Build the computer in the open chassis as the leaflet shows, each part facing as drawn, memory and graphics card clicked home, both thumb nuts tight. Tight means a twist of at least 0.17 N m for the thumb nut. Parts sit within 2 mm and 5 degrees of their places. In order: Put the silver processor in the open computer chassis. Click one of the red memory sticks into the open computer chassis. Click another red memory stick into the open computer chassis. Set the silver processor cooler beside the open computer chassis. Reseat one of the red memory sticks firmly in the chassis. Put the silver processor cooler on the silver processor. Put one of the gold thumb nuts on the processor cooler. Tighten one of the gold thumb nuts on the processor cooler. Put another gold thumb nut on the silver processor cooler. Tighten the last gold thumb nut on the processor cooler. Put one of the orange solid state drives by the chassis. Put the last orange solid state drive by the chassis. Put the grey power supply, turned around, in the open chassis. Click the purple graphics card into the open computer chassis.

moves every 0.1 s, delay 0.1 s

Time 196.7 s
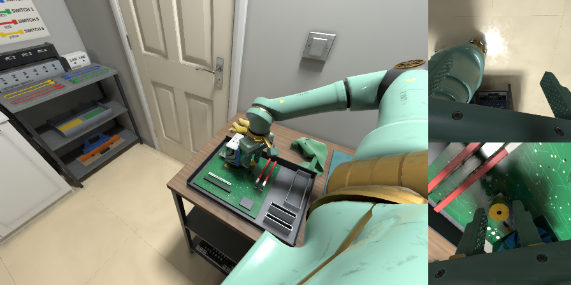C542 R534623361500600499416500446033e592535335 L377586172499600500432499573110e425505125 E457543

hold
R501500500500500500497
R502500500
R502500500500500500470
hold
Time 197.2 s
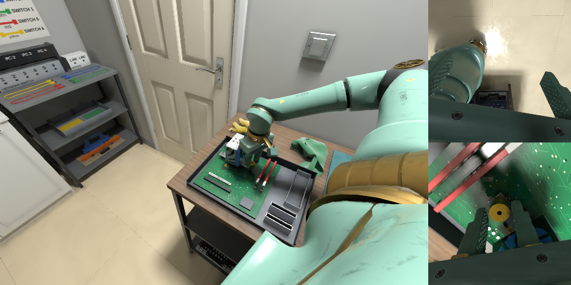C542 R534623361500600499416500446030e592535335 L377586172499600500432499573110e425505125 E457543

R501500500
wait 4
R501501500500508500500
R501501500500517500500
R501501500500531500500
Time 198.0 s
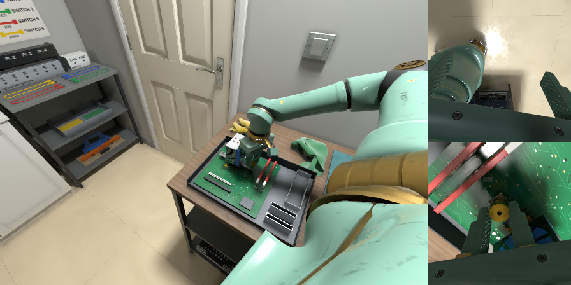C542 R534623361500600499414499450024e592535335 L377586172499600500432499573110e425505125 E457543

R501501500500542500500
R501501500500548500500
R501501500500550500500
R501501500500550500500
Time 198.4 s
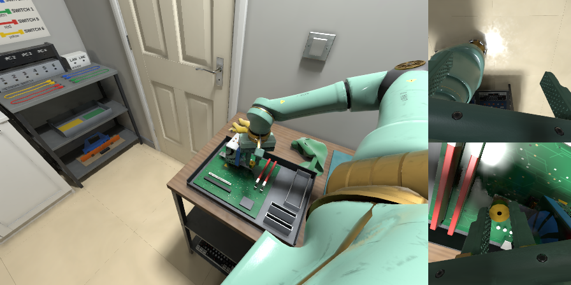C542 R533623361499600500400499501024e592535335 L377586172499600500432499573110e425505125 E457543

R501501500500550500500
R501501500500549500500
R501501500500550500500
R501501500500550500500
